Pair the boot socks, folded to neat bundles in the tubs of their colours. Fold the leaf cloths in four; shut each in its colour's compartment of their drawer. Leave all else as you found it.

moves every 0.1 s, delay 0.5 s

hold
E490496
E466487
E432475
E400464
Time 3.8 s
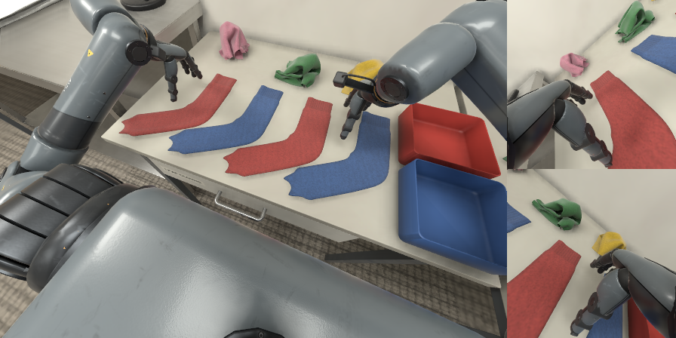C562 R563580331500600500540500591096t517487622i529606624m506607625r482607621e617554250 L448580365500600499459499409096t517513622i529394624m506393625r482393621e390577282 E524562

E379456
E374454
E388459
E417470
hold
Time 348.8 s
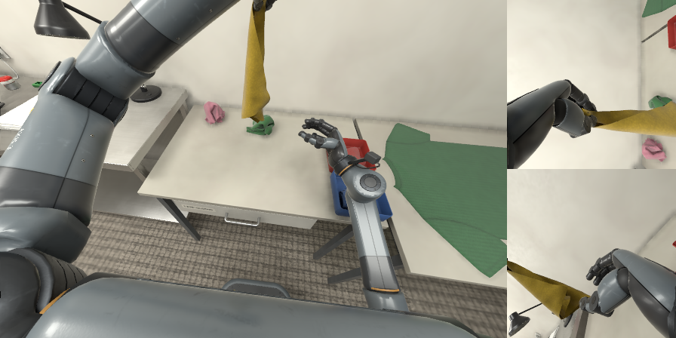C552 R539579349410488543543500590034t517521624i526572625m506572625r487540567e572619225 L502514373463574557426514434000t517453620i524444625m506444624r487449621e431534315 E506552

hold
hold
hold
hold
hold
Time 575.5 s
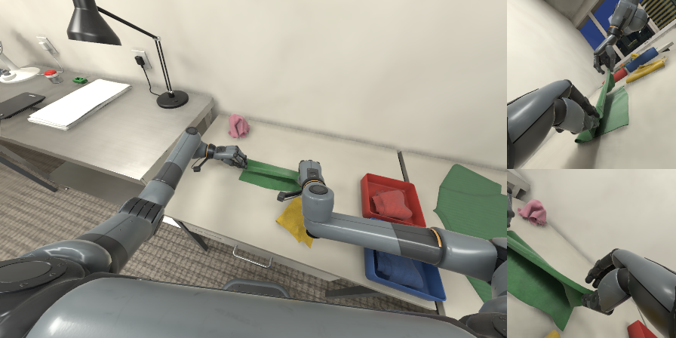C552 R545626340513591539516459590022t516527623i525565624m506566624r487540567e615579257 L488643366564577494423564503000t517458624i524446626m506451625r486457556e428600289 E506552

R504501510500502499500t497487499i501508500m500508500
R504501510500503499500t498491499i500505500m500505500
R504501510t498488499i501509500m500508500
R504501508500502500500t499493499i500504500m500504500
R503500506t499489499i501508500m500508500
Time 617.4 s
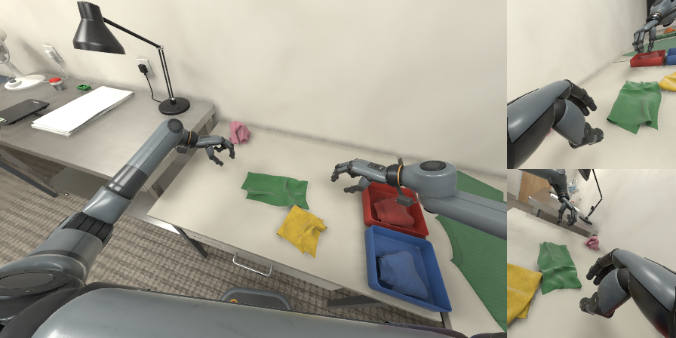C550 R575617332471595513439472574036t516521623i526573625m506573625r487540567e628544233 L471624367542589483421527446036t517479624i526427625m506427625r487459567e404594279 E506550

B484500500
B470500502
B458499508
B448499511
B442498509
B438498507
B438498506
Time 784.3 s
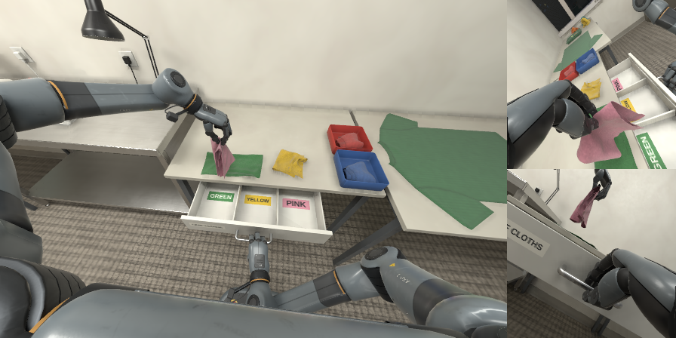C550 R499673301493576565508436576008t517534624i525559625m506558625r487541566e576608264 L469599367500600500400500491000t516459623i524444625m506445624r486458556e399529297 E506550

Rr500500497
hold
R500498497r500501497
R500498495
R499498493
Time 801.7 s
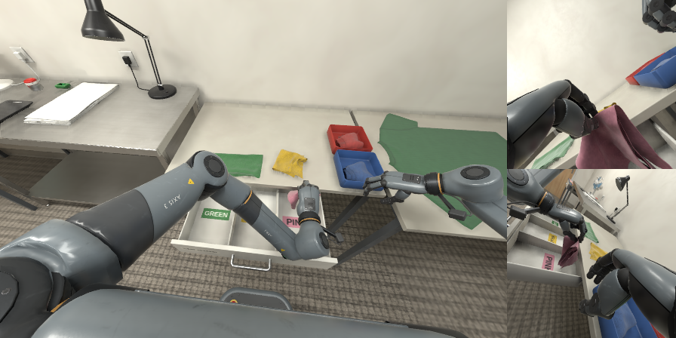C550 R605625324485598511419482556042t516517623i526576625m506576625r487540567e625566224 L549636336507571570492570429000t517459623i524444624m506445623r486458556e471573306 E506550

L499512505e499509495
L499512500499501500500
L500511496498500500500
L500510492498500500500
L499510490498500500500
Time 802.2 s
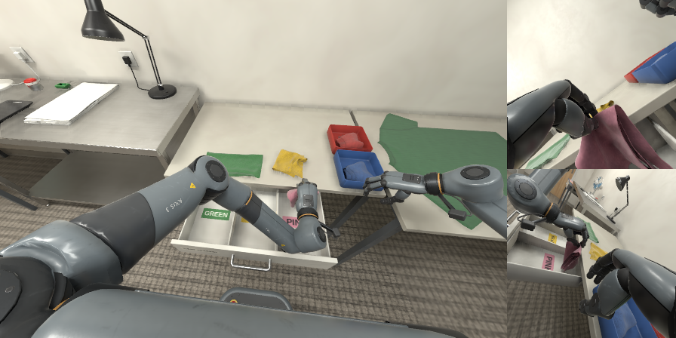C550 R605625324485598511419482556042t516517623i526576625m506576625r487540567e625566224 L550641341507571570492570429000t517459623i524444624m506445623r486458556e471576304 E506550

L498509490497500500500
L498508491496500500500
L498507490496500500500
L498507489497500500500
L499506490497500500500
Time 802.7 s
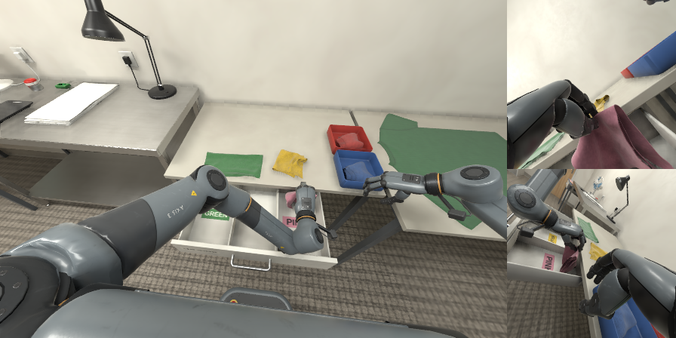C550 R605625324485598511419482556042t516517623i526576625m506576625r487540567e625566224 L550647341507573568492569428000t517459623i524444624m506445623r486458556e471581302 E506550

L499505491497500501500
L499504492
L499502494498500500500e501499501
L499501496
hold
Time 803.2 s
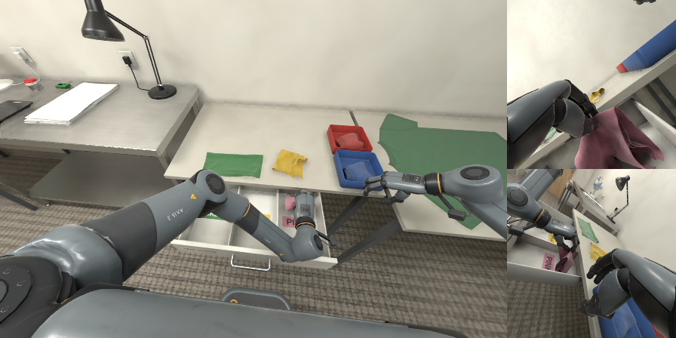C550 R605625324485598511419482556042t516517623i526576625m506576625r487540567e625566224 L550652335507577564492564424000t517459623i524444624m506445623r486458556e470583301 E506550

hold
hold
hold
hold
L500498499
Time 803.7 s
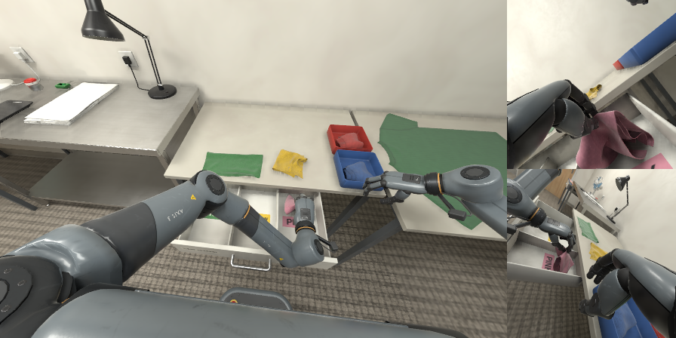C550 R605625324485598511419482556042t516517623i526576625m506576625r487540567e625566224 L549654331507579561491561421000t517459623i524444624m506445623r486458556e470583301 E506550

L500497497499500500500
L500496495498500500500
L499495494497499500500
L499496493497499501500
L499498493497500501500
L499499493497500500500
L499499493497500500500
L499500492497500501500
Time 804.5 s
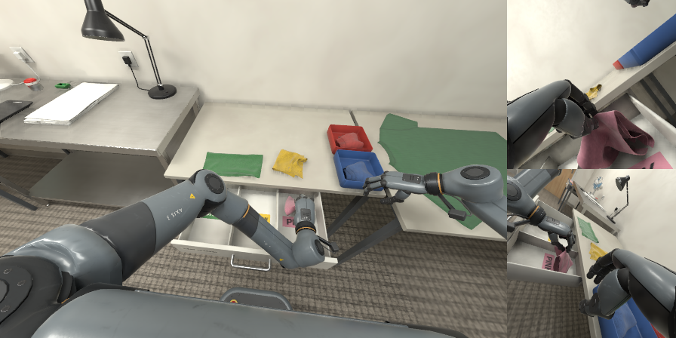C550 R605625324485598511419482556042t516517623i526576625m506576625r487540567e625566224 L549653330507580559491560420000t517459623i524444624m506445623r486458556e469583301 E506550

L499500492496500501500
L499501493
L499501494497500500500
L500501494
L500500496498500500500e501498501
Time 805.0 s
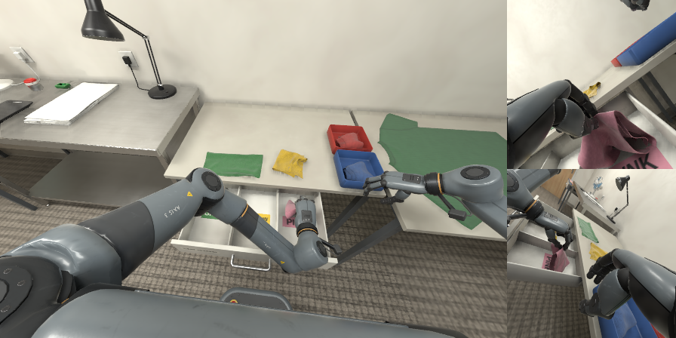C550 R605625324485598511419482556042t516517623i526576625m506576625r487540567e625566224 L549651326506584555491555417000t517459623i524444624m506445623r486458556e468583302 E506550

Le502497501
hold
hold
hold
L500495499499500500500
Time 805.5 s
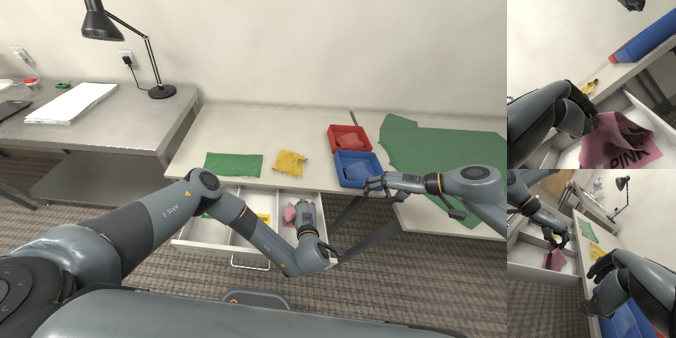C550 R605625324485598511419482556042t516517623i526576625m506576625r487540567e625566224 L548652323505586550491550414000t517459623i524444624m506445624r486458556e467583302 E506550

L499489498497500500500
L499482497495500500500
L499479495494500501500
L499479493494500501500
L499480492494500501500e495490507
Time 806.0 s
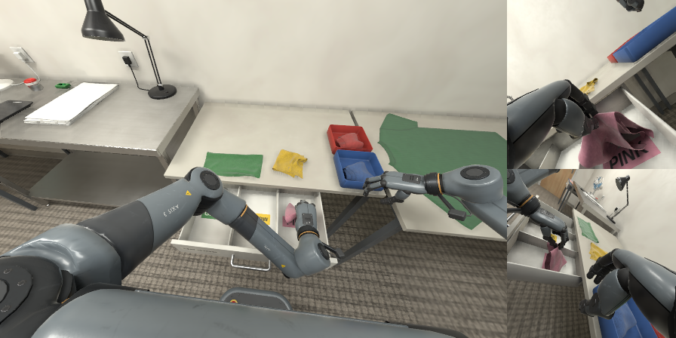C550 R605625324485598511419482556042t516517623i526576625m506576625r487540567e625566224 L548652322505587549490549413000t517459623i524444624m506445624r486458556e467582302 E506550

L499480491493500501500
L499480489492499501500
L498482487491499501500
L498483486491500501500
L498484484492500501500
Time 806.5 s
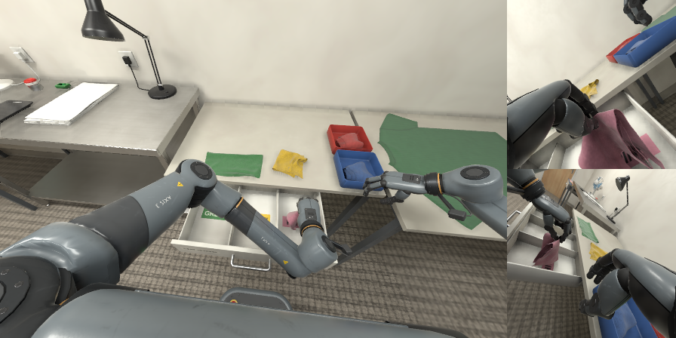C550 R605625324485598511419482556042t516517623i526576625m506576625r487540567e625566224 L548642319505591540490540409000t517459623i524444624m506445624r486458556e464579305 E506550

L498485483492500501500e498497502
L498486483492500501500
L498485483492500501500
L498486483491500501500
L498486484490500501500
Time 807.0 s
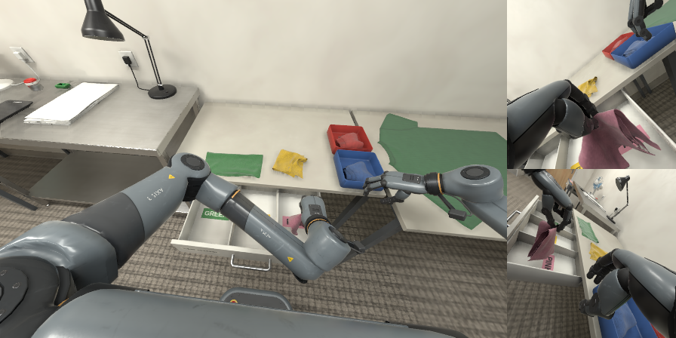C550 R605625324485598511419482556042t516517623i526576625m506576625r487540567e625566224 L547632312503597526490526404000t517459623i524444624m506445624r486458556e460576308 E506550

L499486484491500501500e502494502
L499486483491500501500e505486505
L499488482491500501500e505483506
L498491481491500502500e505485505
L498494480491500502500e505487504
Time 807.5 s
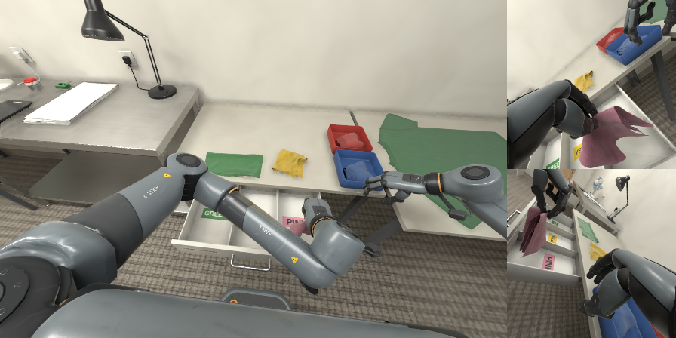C550 R605625324485598511419482556042t516517623i526576625m506576625r487540567e625566224 L546625302502600510489510401000t517459623i524444625m506445624r486458556e459576308 E506550

L497496479491500501500e504488503
L497498477492500501500e505488503
L497500476493500501500e507488502
L497500477493500501500e507487502
L498501480493500501500e505488502
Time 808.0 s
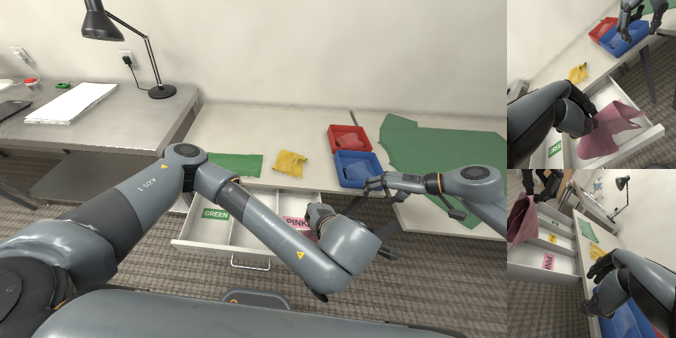C550 R605625324485598511419482556042t516517623i526576625m506576625r487540567e625566224 L545619292499600493489493401000t517459623i524444625m506445624r486458556e461570310 E506550

L499504485494500501500e504490502
L499508490495500500500e502493501
L499513494496500500500e501494501
L499517497496500500500e501498500
L500517499
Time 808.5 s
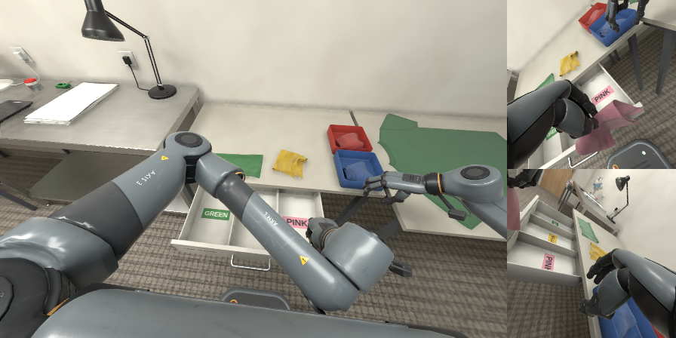C550 R605625324485598511419482556042t516517623i526576625m506576625r487540567e625566224 L543618279498598480489479403000t517459623i524444625m506445624r486458556e464564312 E506550

L500513500498500500500
L500507499
hold
hold
hold
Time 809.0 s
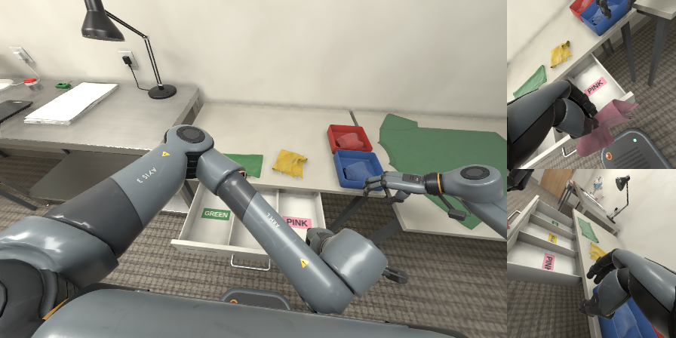C550 R605625324485598511419482556042t516517623i526576625m506576625r487540567e625566224 L543625275497596472490471405000t517459623i524444625m506445624r486458556e465560312 E506550

hold
hold
hold
hold
hold
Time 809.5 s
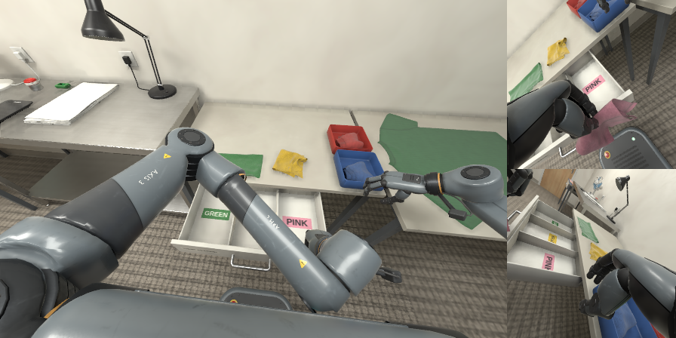C550 R605625324485598511419482556042t516517623i526576625m506576625r487540567e625566224 L543627275497595470490470405000t517459623i524444625m506445624r486458556e465561312 E506550

hold
hold
hold
hold
L499500498499500501500
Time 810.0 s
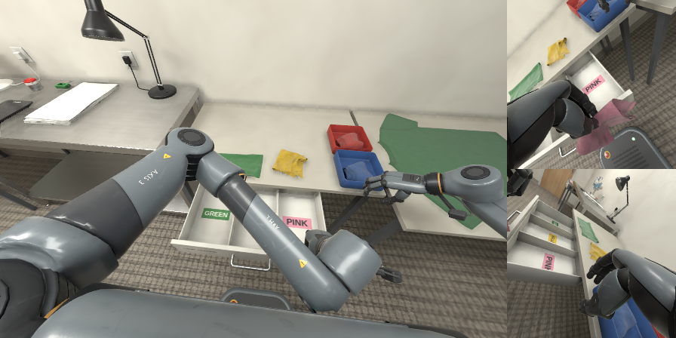C550 R605625324485598511419482556042t516517623i526576625m506576625r487540567e625566224 L543627275497595470490470405000t517459623i524444625m506445624r486458556e465561312 E506550

L498500495497500502500
L498501492496501502500
L498501491495501503500
L498501491495501503500
L498501493495501503500
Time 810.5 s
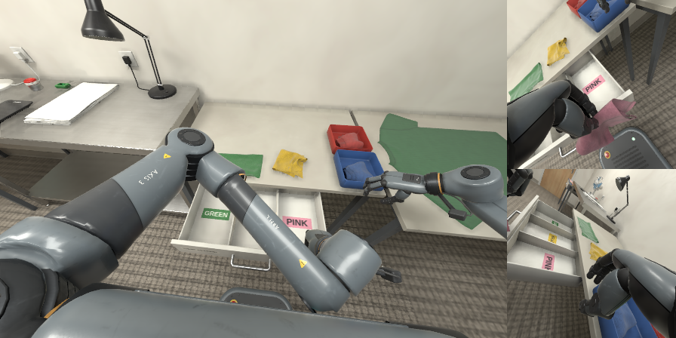C550 R605625324485598511419482556042t516517623i526576625m506576625r487540567e625566224 L543627274497595470490470405000t517459623i524444625m506445624r486458556e465561312 E506550

L498502496495501504500
L498503498496501504500
L498505499498502504500
L499508500499502504500
L499509501500502504500
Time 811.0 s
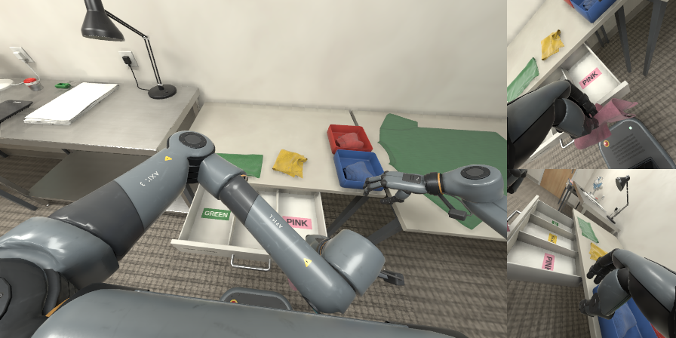C550 R605625324485598511419482556042t516517623i526576625m506576625r487540567e625566224 L542628270492592463490462408000t517459623i524444625m506445624r486458556e465563311 E506550

L499509500500501503500
L499508500501501502500
L499506500501501502500
L499503501
hold
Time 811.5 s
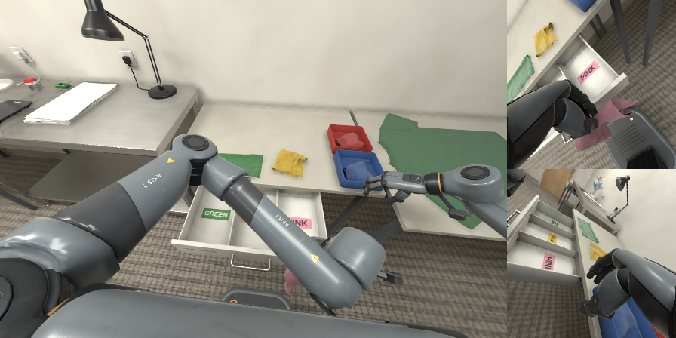C550 R605625324485598511419482556042t516517623i526576625m506576625r487540567e625566224 L541631269484590459491457410000t517459623i524444625m506445624r486458556e467564311 E506550

L500500500
hold
hold
hold
hold
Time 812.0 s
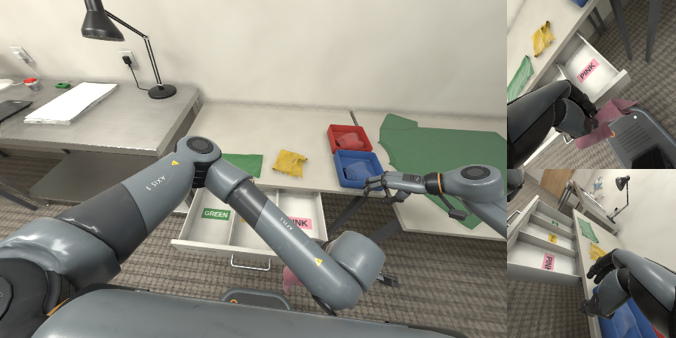C550 R605625324485598511419482556042t516517623i526576625m506576625r487540567e625566224 L540634270480589460491458410000t517459623i524444625m506445624r486458556e469565310 E506550

hold
hold
L500504501
L500507502
L501510503
